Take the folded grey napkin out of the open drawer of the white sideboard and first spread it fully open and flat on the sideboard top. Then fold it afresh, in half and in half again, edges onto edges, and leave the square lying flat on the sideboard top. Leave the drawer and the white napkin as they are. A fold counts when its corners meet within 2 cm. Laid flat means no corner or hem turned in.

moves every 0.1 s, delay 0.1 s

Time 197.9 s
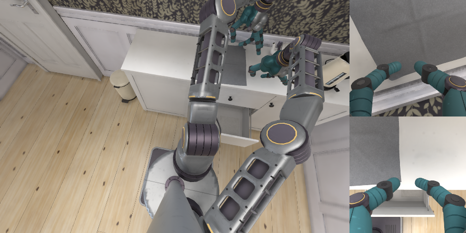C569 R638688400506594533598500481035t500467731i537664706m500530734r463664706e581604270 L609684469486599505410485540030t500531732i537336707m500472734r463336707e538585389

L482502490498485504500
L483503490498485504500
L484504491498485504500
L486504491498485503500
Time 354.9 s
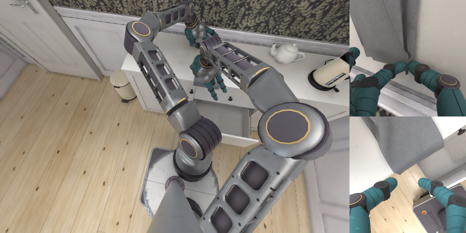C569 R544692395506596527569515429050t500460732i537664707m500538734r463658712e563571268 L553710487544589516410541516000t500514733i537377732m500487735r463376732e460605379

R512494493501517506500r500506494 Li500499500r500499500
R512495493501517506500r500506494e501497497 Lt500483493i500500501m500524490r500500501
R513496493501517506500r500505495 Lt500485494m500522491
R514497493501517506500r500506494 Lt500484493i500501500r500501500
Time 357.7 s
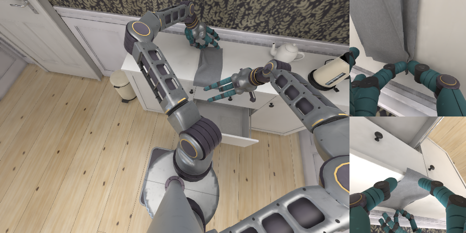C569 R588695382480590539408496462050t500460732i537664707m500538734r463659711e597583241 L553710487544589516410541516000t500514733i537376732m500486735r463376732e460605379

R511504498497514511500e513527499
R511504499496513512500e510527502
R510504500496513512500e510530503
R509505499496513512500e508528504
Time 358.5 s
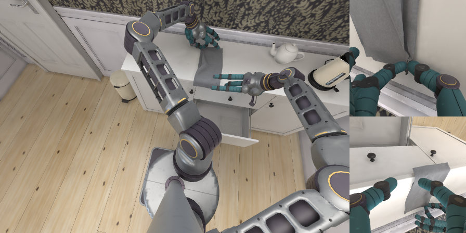C569 R596699381465584541409459505050t500460732i537664707m500538734r463659711e607603238 L553710487543589516410541516000t500514733i537376732m500486735r463376732e460605379

R506504500496512510500e505527502 Lt500487494m500518492
R504503500497510509500 Lt500488495m500518493
R503502499498507507500
R502500499499505504500 Lt500487495
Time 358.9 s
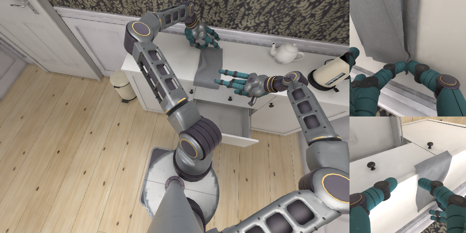C569 R599702382459581543419446524050t500460732i537664707m500538734r463659711e609612237 L552710487544589516410541516000t500514733i537376732m500486735r463376732e460605379

R501499499499503502500 Lt500488495
hold
R498499500500500500500
hold
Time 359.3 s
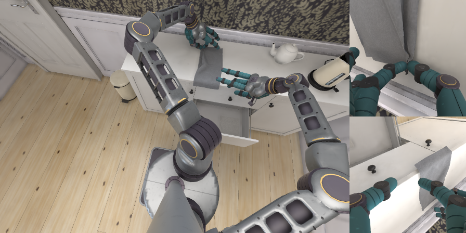C569 R600703382457579543423443529050t500460732i537664707m500538734r463659711e610614237 L553710487544589516410541516000t500514733i537376732m500486735r463376732e460605379

hold
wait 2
R498498499
R497498499
hold
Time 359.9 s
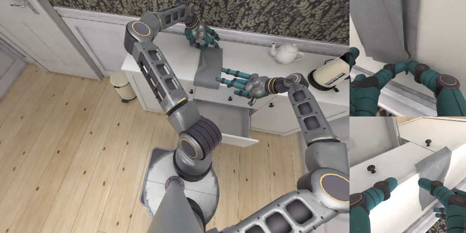C569 R600703382457579543423443529050t500460732i537664707m500538734r463659711e610614237 L552710487544589516410541516000t500514733i537376732m500486735r463376732e460605379

hold
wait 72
L499497499t500489495i500499499m500516493r500498500
Lt500500497i500486493m500504496r500486493
L499495499t500517499i500478488m500486499r500473485
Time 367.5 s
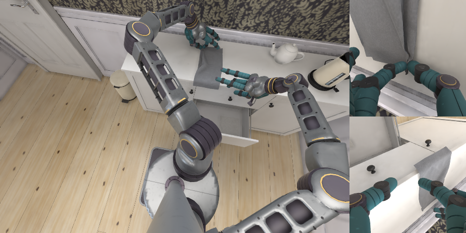C569 R599703382457579543423443529050t500460732i537664707m500538734r463659711e610614237 L552710487544589516410541516000t500514733i537375732m500486735r463374732e460605379

L499494499t500526500i500470482m500476500r500471482
L499493499t500525500i500475483m500476501r500475483
L499492499t500515500i500482486r500484488
L498492500t500510500i500491492m500495500
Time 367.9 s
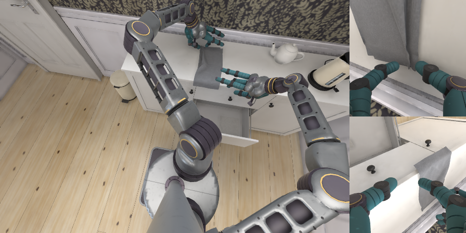C569 R599703382457579543423443529050t500460732i537664707m500538734r463659711e610614237 L553708487544589516410541516043t500536732i537342712m500464734r463341711e460604378

L498489500m500499500
L498486500t500501500r500498498
L499483499t500499500
L500481499
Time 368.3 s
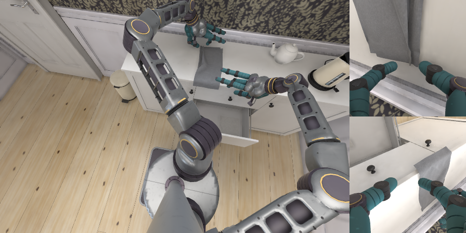C569 R599703382457579543423443529050t500460732i537664707m500538734r463659711e610614237 L552704487544589516410541516052t500542732i537336707m500462734r463338709e460602378

L501480499
L502481498t500499500
L504484498
L503490499
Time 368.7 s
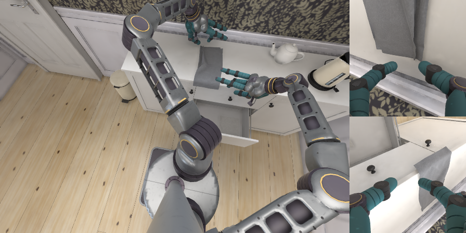C569 R599703382457579543423443529050t500460732i537664707m500538734r463659711e610614237 L553697487543589516410541516051t500541732i537336707m500462734r463338709e461598377

hold
hold
hold
hold
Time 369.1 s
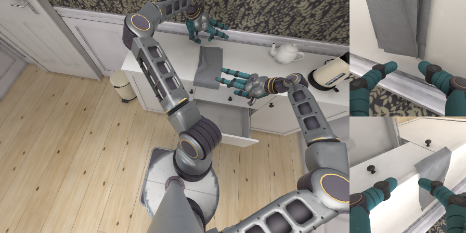C569 R599703382457579543423443529050t500460732i537664707m500538734r463659711e610614237 L554695487543589516410541516050t500541732i537336707m500462734r463338709e461597377

hold
L498498499
L497498499
hold
hold
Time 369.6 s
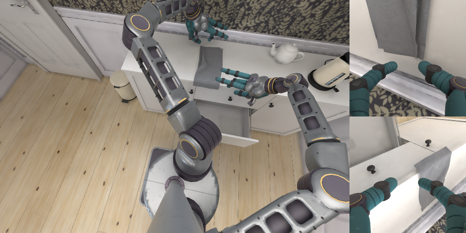C569 R599703382457579543423443529050t500460732i537664707m500538734r463659711e610614237 L553695487543589516410541516050t500541732i537336707m500462734r463338709e461597377

hold
R496502501501500502500
R493507503501500504500e500524507
R490514506501500506500e499534508
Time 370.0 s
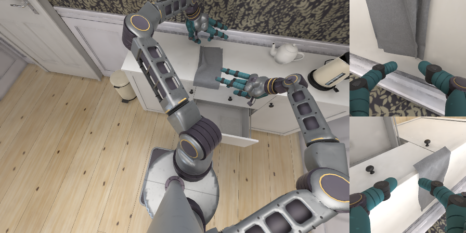C569 R599704382456578544424441528050t500460732i537664707m500538734r463659711e610615237 L554695487544589516410541516050t500541732i537336707m500462734r463338709e461597377

R488518507502500507500e498536511
R486519508502500508500
R485518508502500509500
R483515509503501508500
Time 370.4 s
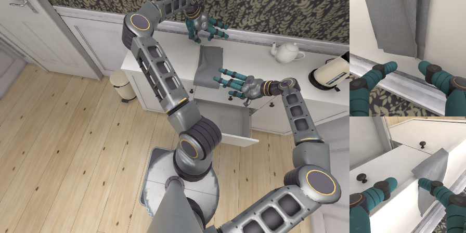C569 R593710386447572545431433527050t500460732i537664707m500538734r463659711e610626240 L553694487543589516410541516050t500541732i537336707m500462734r463338709e461597377

R482515509503501507500
R483511508502501506500
R486508506502501504500
R490504504502501502500
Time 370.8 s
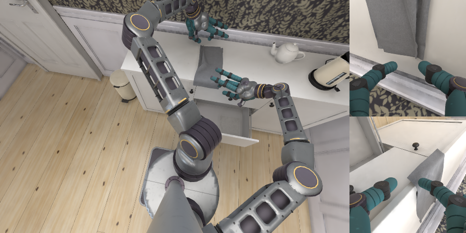C569 R586716390440565547439425525050t500460732i537664707m500538734r463659711e608637243 L553694487543589516410541516050t500541732i537336707m500462734r463338709e461596376

R493502502501500502500
hold
hold
R499498499
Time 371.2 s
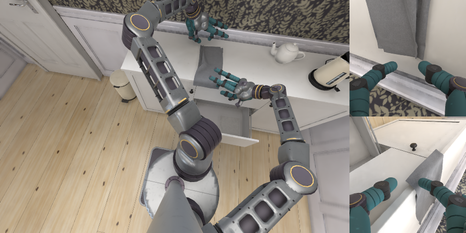C569 R584717391439563548440423525050t500460732i537664707m500538734r463659711e607641244 L553694487544589516410541516050t500541732i537336707m500462734r463338709e461597376

hold
R498498499
R493499501
R487499502
R480499504
R478498504
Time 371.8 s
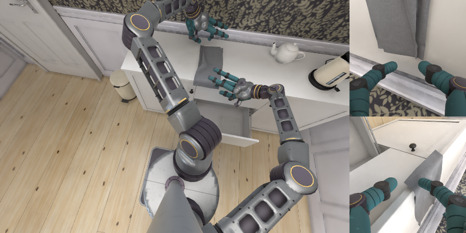C569 R582718392439563548440423525050t500460732i537664707m500538734r463659711e607640244 L553694487544589516410541516050t500541732i537336707m500462734r463338709e461597377

R480497503
R485496502
R490493500
R494491500
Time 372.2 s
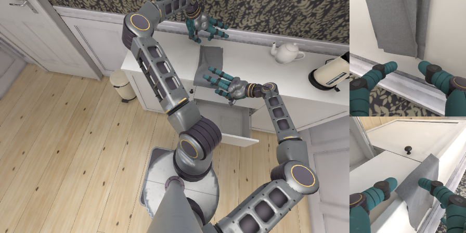C569 R574717394439563548440424525050t500460732i537664707m500538734r463659711e607639244 L554694487544589516410541516050t500541732i537336707m500462734r463338709e461597377

R498489499
R498489498
R499489498
R499489499
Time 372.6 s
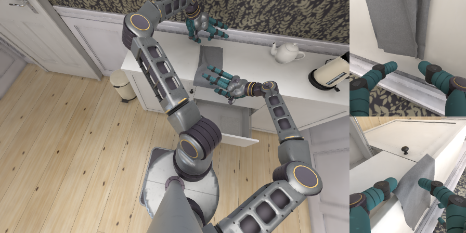C569 R572714394439563548440424525050t500460732i537664707m500538734r463659711e608637243 L553694487544589516410541516050t500541732i537336707m500462734r463338709e461597377

R499490499
R499492499
hold
hold
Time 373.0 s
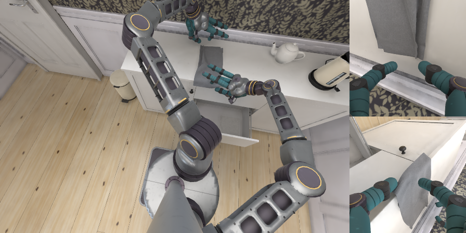C569 R572710393439563548440424525050t500460732i537664707m500538734r463659711e608635243 L554694487544589516410541516050t500541732i537336707m500462734r463338709e461597377

hold
R499499499 L506497497
R499500498 L514496495
R500502497 L525496493500500501500
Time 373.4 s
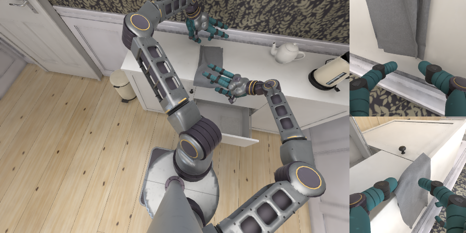C569 R572710393439563548440424525050t500460732i537664707m500538734r463659711e608635243 L554694487544589516410541516050t500541732i537336707m500462734r463338709e462596377

R501504496 L530495492
R501504496 L534495491499500501500
R501504497 L533496491499501501500
R502503497 L533497491
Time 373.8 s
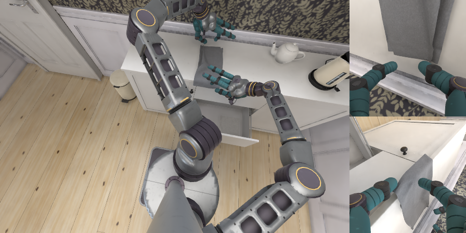C569 R573712392439563548440423524050t500460732i537664707m500538734r463659711e608636242 L567693484543589515410540516050t500541732i537336707m500462734r463338709e468593379

R503503496 L533498491500501501500
R504503495 L533500491
R506504495 L533502492500500501500
R508504495 L532504492500500501500
